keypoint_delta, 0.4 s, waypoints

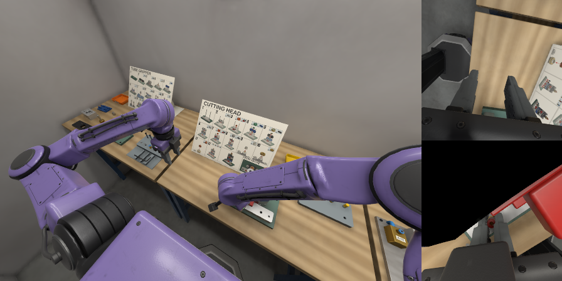R 117 600 219, 27 94 19, 58 0 -81, 12. L -152 452 334, 0 100 0, 49 0 87, 42. Base. Camera 652, 0 73 68, 100 0 0

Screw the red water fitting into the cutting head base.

R502498501499501495494501502 L500501503501499499501499499 B500500500
